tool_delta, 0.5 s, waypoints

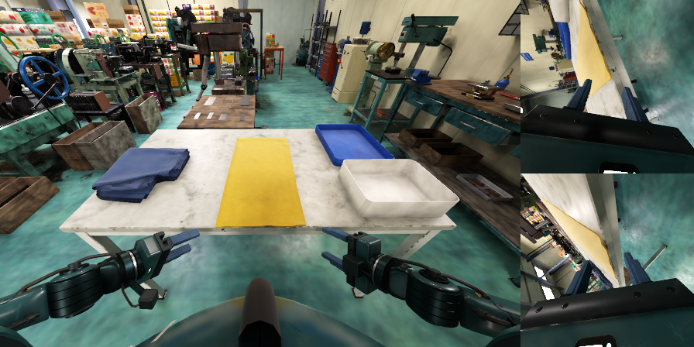R 182 443 237, -47 52 72, 0 81 -59, 59. L -188 435 238, 57 48 67, -50 85 -18, 55. Base. Head 0 40. Camera 500, 0 64 77, 100 0 0

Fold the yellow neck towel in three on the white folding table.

R500491513500505500504 L495493510498500556500 B500500500 E501500
